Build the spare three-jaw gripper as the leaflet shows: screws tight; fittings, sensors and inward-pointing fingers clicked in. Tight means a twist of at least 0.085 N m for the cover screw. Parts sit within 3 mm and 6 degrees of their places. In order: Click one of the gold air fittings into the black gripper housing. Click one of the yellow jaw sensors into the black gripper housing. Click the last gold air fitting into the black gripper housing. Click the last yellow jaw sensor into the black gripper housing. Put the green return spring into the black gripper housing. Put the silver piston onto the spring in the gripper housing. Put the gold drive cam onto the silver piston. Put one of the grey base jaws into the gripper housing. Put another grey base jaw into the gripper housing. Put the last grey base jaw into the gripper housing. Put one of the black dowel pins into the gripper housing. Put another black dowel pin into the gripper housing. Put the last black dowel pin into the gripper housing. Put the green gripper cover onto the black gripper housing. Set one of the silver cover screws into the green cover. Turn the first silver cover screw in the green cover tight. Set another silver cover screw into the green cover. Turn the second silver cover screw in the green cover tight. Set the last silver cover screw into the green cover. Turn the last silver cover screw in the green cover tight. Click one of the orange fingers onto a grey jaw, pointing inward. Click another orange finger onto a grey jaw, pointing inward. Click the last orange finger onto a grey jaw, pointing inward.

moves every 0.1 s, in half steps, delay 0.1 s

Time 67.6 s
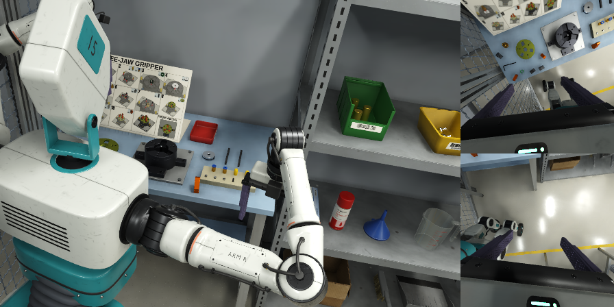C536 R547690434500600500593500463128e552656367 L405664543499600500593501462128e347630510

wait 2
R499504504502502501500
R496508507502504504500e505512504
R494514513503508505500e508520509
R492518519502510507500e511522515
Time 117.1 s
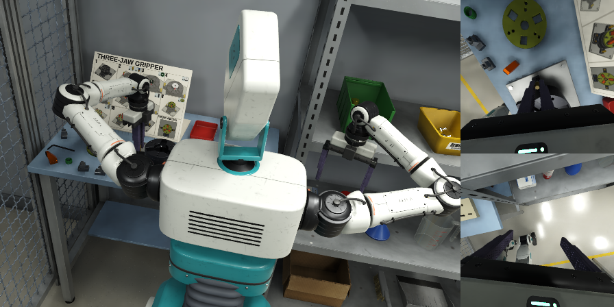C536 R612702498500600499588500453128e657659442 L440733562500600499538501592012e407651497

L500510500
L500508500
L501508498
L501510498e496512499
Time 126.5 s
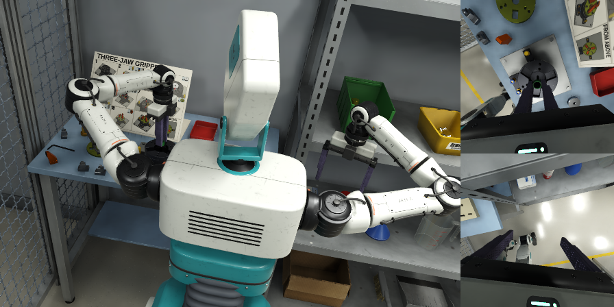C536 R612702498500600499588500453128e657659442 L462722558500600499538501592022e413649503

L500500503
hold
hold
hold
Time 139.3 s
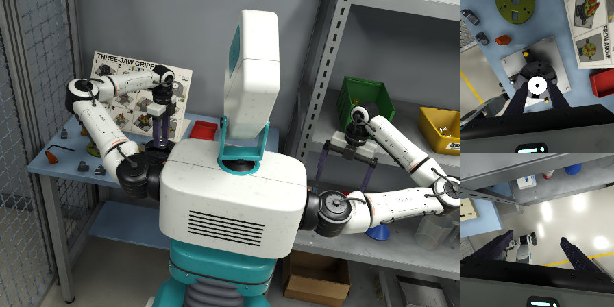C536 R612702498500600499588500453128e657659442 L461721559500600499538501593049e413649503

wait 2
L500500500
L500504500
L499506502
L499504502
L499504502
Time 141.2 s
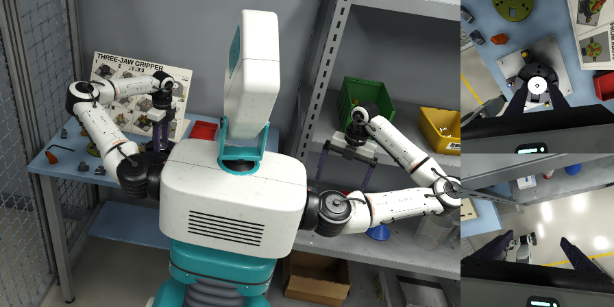C536 R612702498500600499588500453128e657659442 L461727559500600499538501593049e413652503

L500500500500500500514
L500500500500500500509
hold
hold
hold
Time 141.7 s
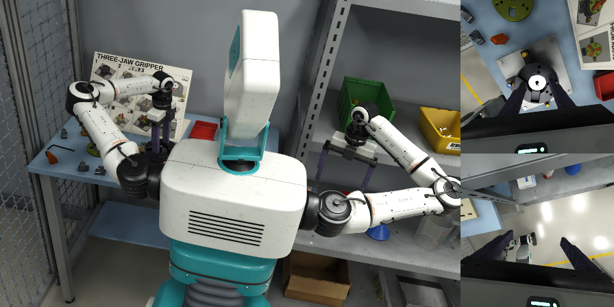C536 R612702498500600499588500453128e657659442 L461727559500600499538501593063e413652503

hold
L500498500
L500482500
L496464502502500501482
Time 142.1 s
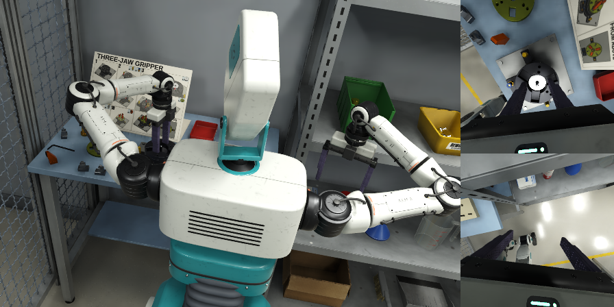C536 R612702498500600499588500453128e657659442 L461725559500600499538501593058e413651503

L475460511502500507500
L449468523505500512500
L425488536506500515500
L409506543506500515500
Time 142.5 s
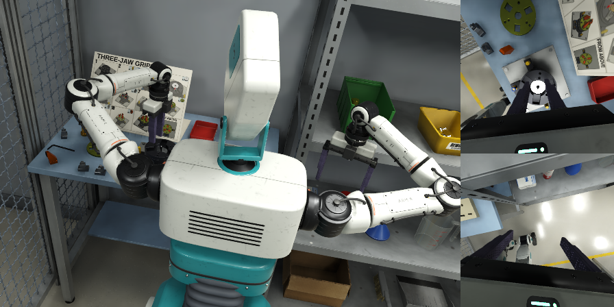C536 R612702498500600499588500453128e657659442 L451719564492600503538500592040e412649502

L400516544506500515500e491504492
L397514544507500514500e491502492
L400510544507500514500
L404512542506500515500
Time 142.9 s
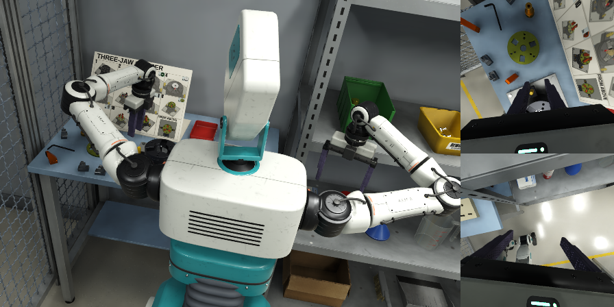C536 R612702498500600499588500453128e657659442 L430722573483598507538501593040e411651501

L406514543507500516500
L404514545507500516500
L402514545508500515500
L403514544507502514500
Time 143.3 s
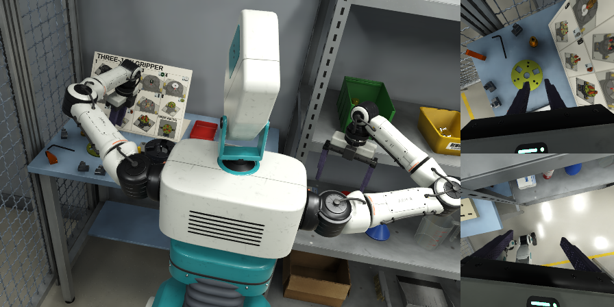C536 R612702498500600499588500453128e657659442 L408725583472595511538501593040e412654503

L401514542506502515500
L403514544507500516500
L410520544508500515500
L422526539507500514500
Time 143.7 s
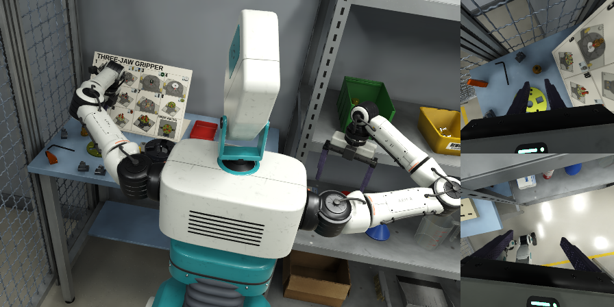C536 R612702498500600499588500453128e657659442 L387728592462591515538501592040e416659508

L451530527507500511500
L481530513505500510500
L496518505
L499506502
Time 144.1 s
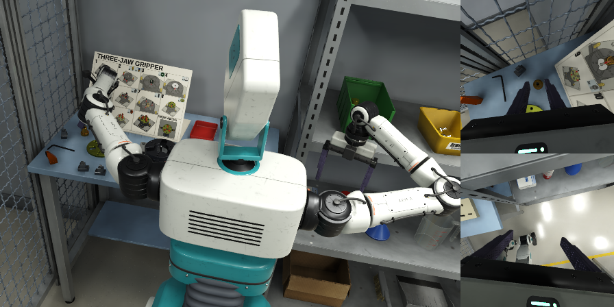C536 R612702498500600499588500453128e657659442 L380734595456588517538501593040e420664510

hold
hold
hold
L496512505
L492524506
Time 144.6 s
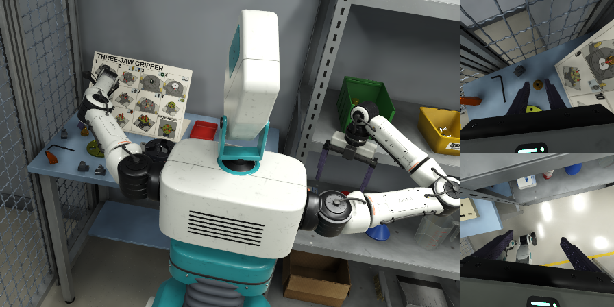C536 R612702498500600499588500453128e657659442 L380734595456588517538501593040e420664511

L495530503
L499524502
L500514500
L502506501
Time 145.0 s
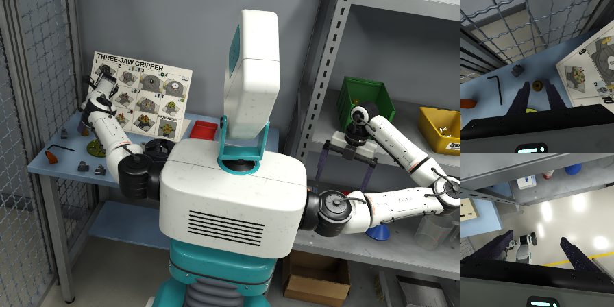C536 R612702498500600499588500453128e657659442 L379740596456588517538501593040e422668512

hold
hold
L500500500500500500460
hold
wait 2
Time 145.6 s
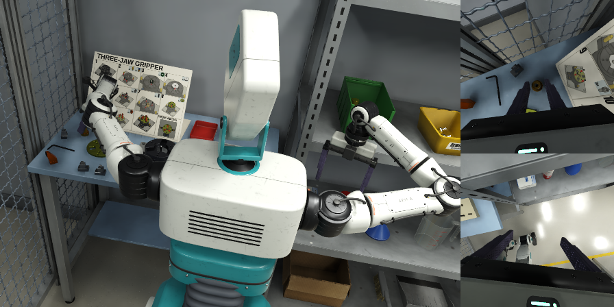C536 R612702498500600499588500453128e657659442 L379740596456588517538501593040e422668512

hold
hold
hold
hold
L500482500
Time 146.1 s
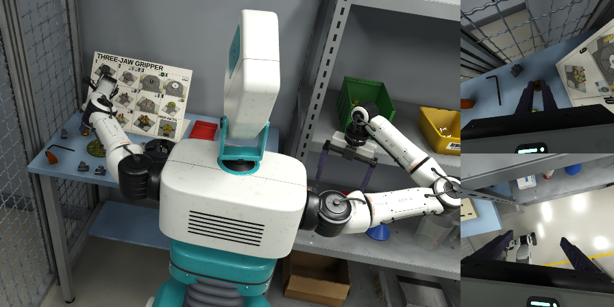C536 R612702498500600499588500453128e657659442 L379740596456588517538501593019e422668512

L504462498
L526452488
L550454474e462450468
L571462466e464448465
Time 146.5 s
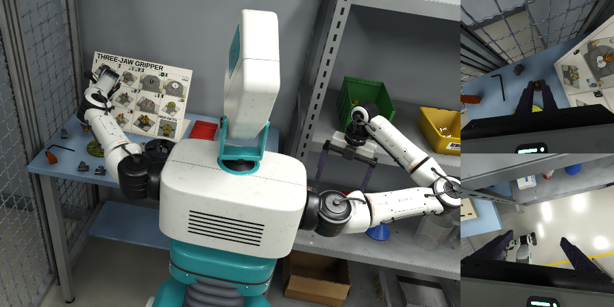C536 R612702498500600499588500453128e657659442 L385731594456588518538500592019e416660508

L585470462
L590472461
L592474460
L592474460
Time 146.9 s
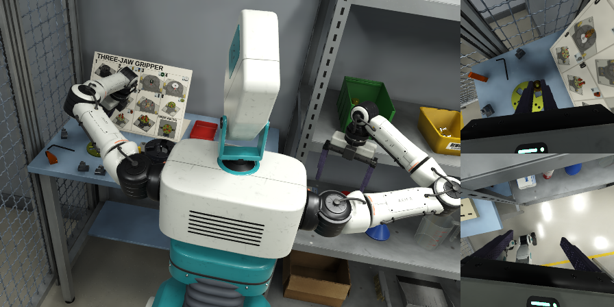C536 R612702498500600499588500453128e657659442 L404725585456588518538500592019e412653503

L590472461
L591474464
L591478464
L592480460e519478508
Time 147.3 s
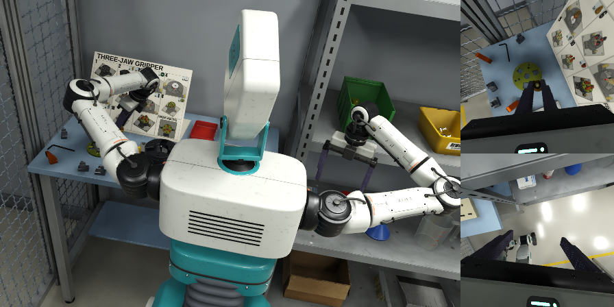C536 R612702498500600499588500453128e657659442 L423720577456588518538500593019e413649503

L590478458e522474508
L586478457e523476509
L584478456e525480511
L587480459e532480514
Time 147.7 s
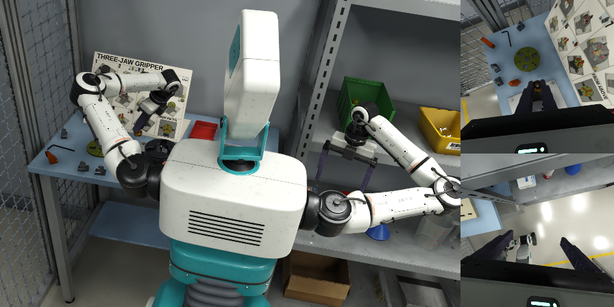C536 R612702498500600499588500453128e657659442 L442715568456588518538500593019e418643505

L588482461e538480517
L579494465e539488519
L566508469e534494518
L538522483
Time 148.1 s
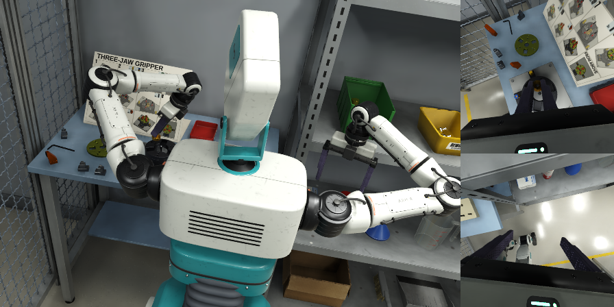C536 R612702498500600499588500453128e657659442 L459714560456588517538501593019e427641509

L515528494
L503520500
L500506500
L500500500
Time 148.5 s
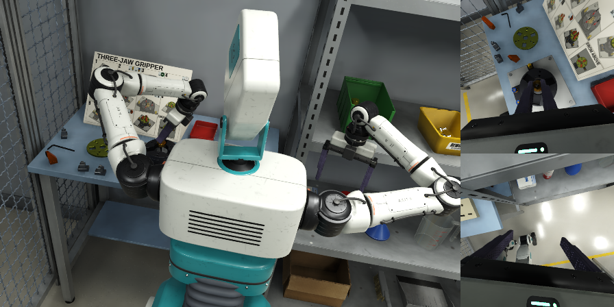C536 R612702498500600499588500453128e657659442 L461718559456588517538501593019e428642510

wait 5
L500502500
L500504500
L497504500
L497504500
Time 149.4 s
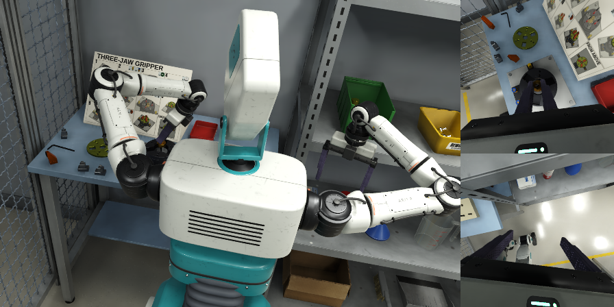C536 R612702498500600499588500453128e657659442 L461718559456588517538501593019e428642510

L500506500
L500506500
L500508500
L500508500
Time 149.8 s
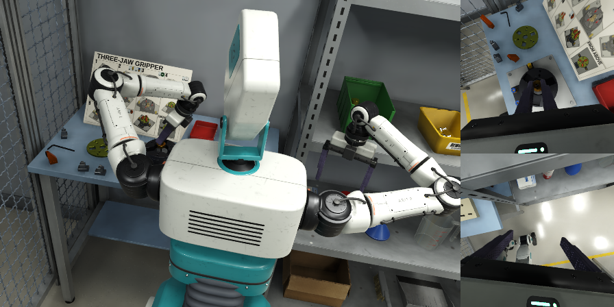C536 R612702498500600499588500453128e657659442 L461720559456588517538501593019e428643510

L500510500
L500510500
L501510498
L501510498
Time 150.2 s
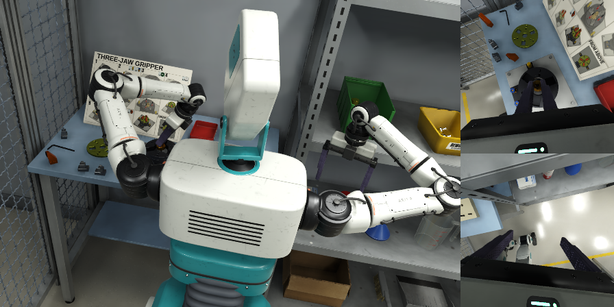C536 R612702498500600499588500453128e657659442 L461722559456588517538501593019e428644511

L500510500
L500510500
L500508500
L500506500
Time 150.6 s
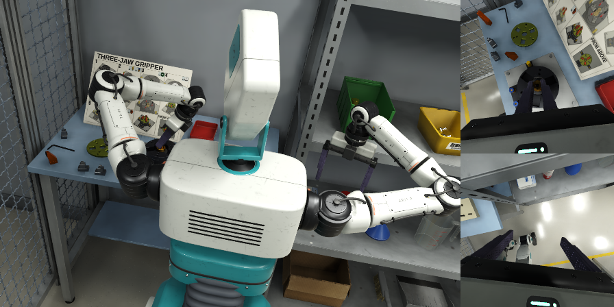C536 R612702498500600499588500453128e657659442 L461724559456588517538501593019e428645511

hold
hold
L500500500500500500514
L500500500500500500511
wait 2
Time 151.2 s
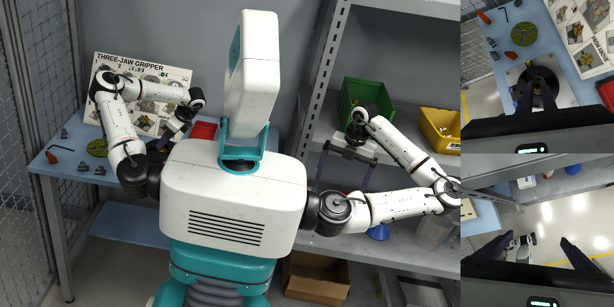C536 R612702498500600499588500453128e657659442 L461725559456588517538501593019e428645511

hold
hold
L500498500
L500482500
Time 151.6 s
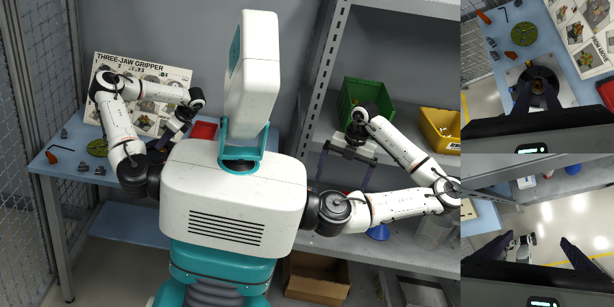C536 R612702498500600499588500453128e657659442 L461725559456588517538501593030e428645511

L497464500500500497500
L482458493496494492500
L462464483494488485508
L438488474494486482500
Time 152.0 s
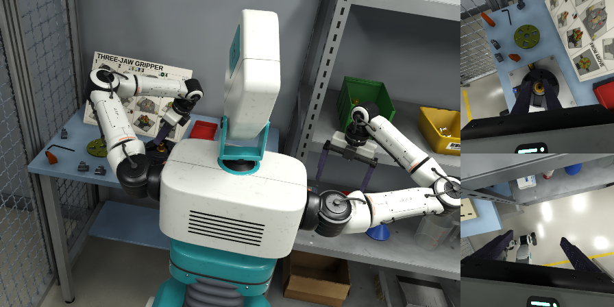C536 R612702498500600499588500453128e657659442 L457717558461591514534500594030e422643507

L422512463496484481500
L416524457496484481500e413528432
L417524459496484481500
L417522459496486481500
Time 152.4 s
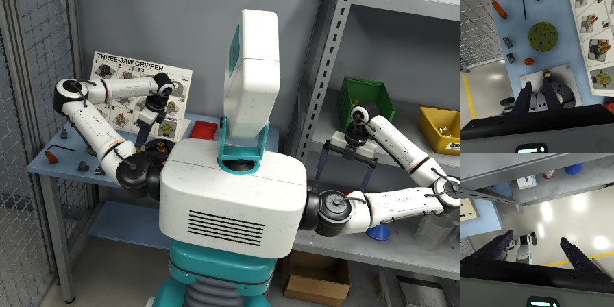C536 R612702498500600499588500453128e657659442 L439721549474596507523499597030e403649492

L416524460496486481500
L414524459496484481500
L416524460494484482500
L424528462494486482500
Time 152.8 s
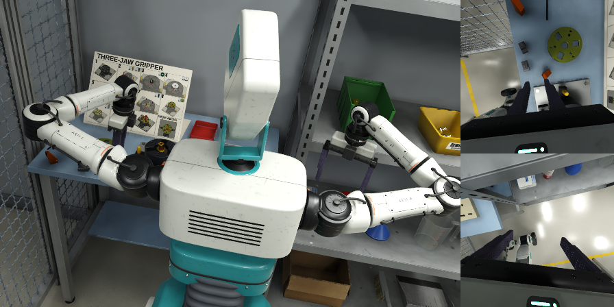C536 R612702498500600499588500453128e657659442 L421726540489599502511499599038e390660475

L435532469496486483500
L459534481498488487500
L485530493499492492500
L498518499
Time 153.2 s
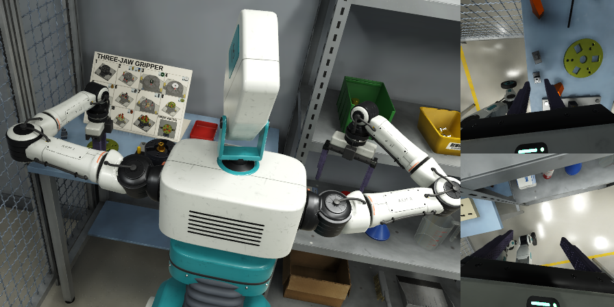C536 R612702498500600499588500453128e657659442 L412733536500600499503501600038e387666465

L499508502
hold
L500500500
hold
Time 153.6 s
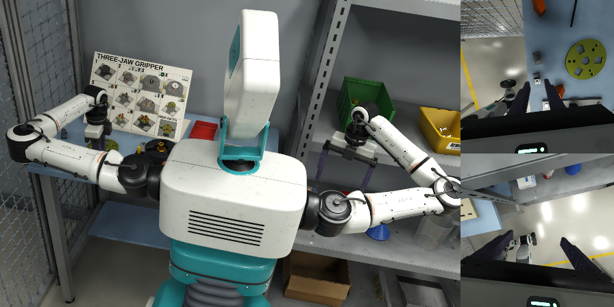C536 R612702498500600499588500453128e657659442 L412734536500600499503501600038e387666465

hold
hold
L500514500
L500528500500498500500
L499534502
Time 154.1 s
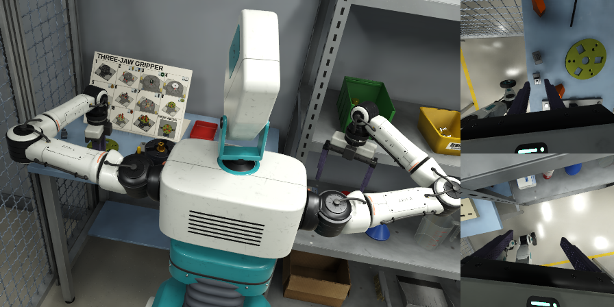C536 R612702498500600499588500453128e657659442 L412736536500600499503501600038e387666466

L498532499
L500520500
L500508500
hold
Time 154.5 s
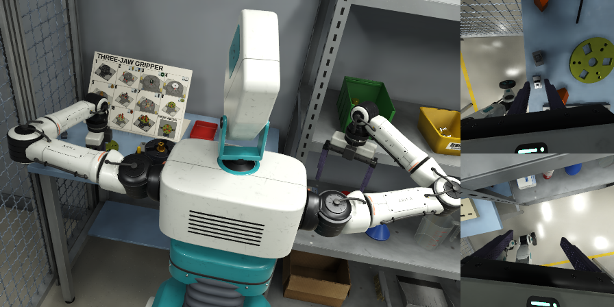C536 R612702498500600499588500453128e657659442 L411741536500600499502501600038e387667466

hold
L500500500500500500462
hold
hold
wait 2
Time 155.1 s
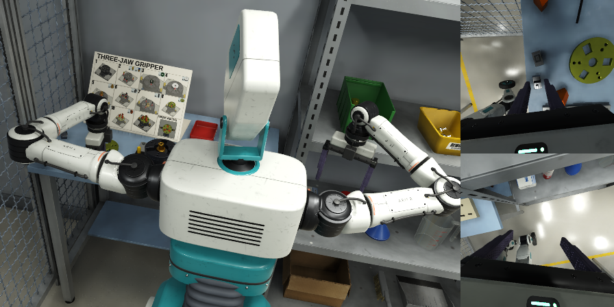C536 R612702498500600499588500453128e657659442 L411741536500600499502501600015e387667466

hold
hold
hold
L500482500500502500500
L503462500500506500500
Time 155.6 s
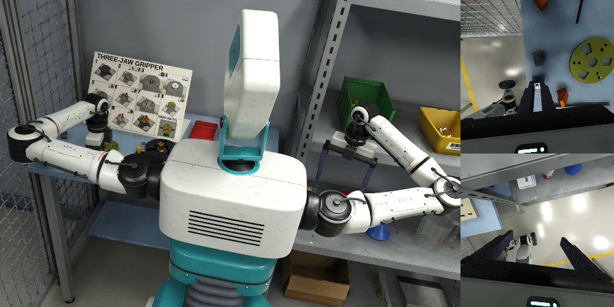C536 R612702498500600499588500453128e657659442 L411740536500600499503501600015e387667466

L525450508500514500500
L551450514500520500500
L571450521500524500500e518464544
L583452526500524500500
